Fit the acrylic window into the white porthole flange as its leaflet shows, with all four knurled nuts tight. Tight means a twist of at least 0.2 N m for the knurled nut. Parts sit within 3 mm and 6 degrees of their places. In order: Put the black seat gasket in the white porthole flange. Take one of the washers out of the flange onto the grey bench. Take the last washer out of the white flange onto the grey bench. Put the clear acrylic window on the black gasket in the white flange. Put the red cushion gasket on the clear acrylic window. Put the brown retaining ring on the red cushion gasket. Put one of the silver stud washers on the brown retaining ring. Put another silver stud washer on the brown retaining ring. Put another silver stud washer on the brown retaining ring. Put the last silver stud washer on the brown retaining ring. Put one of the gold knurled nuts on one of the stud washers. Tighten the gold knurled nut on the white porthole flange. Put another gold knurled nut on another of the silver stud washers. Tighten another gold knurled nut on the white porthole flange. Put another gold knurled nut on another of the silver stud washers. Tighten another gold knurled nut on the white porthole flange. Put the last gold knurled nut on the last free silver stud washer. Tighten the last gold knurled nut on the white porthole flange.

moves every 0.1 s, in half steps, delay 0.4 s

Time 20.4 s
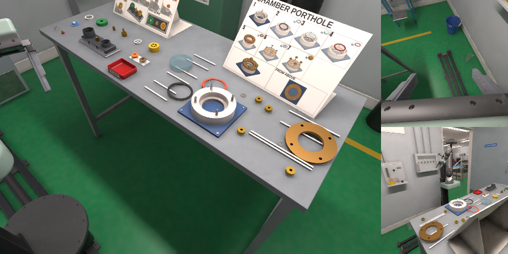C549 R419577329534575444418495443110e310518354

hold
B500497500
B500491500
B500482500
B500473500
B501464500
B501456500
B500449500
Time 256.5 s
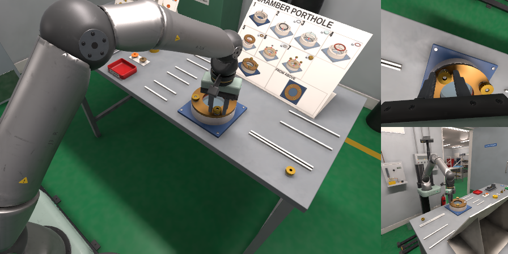C549 R521640387500600500400500509034e459546331

R500500500498394500500
R498500500500394500500
R500500500500396500500
R500500500500394500500
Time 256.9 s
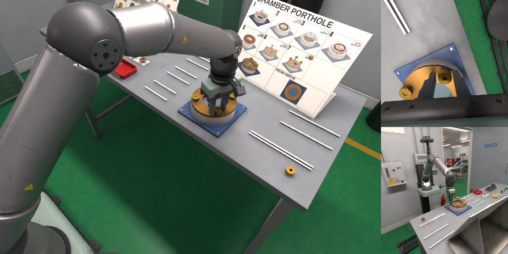C549 R522640387501600500424501435034e463546327

R500500500500402500500
R500500498500440500500
R500502500500480500500
hold
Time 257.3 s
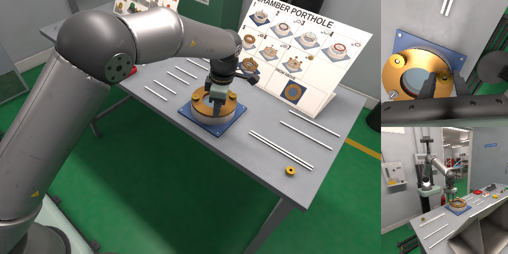C549 R522640387500600500505500400034e468547322

hold
R500500500500514500478
R500500500500532500500
R500500500500564500500
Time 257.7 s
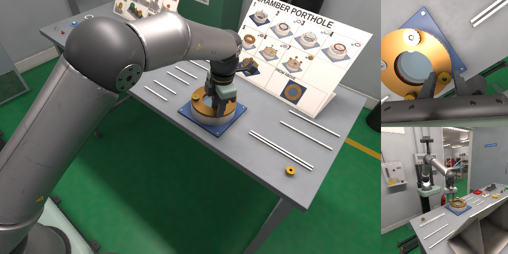C549 R521640387501600500532500405034e470547321

R500500500500592500500e477496522
R500500500500604500500
R500500502502606500500
R500500502502604500500
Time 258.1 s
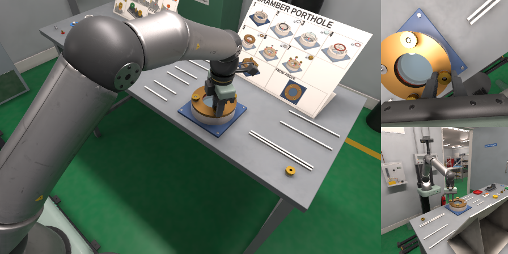C549 R521640387501600500515500401025e468547322

R500500502502604500500
R500500502500606500500
R500500502500606500500
R500500502500606500500
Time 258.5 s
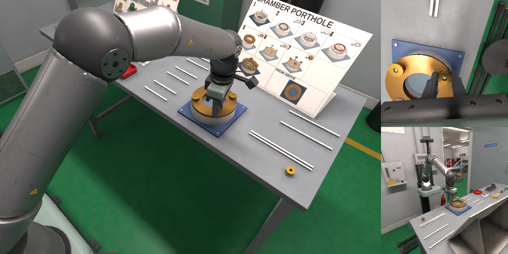C549 R521641387500600500433500426025e463546327

R500500502500606500500
R500500502500604500500
R500500502500604498500
R502500502500606498500e476506524
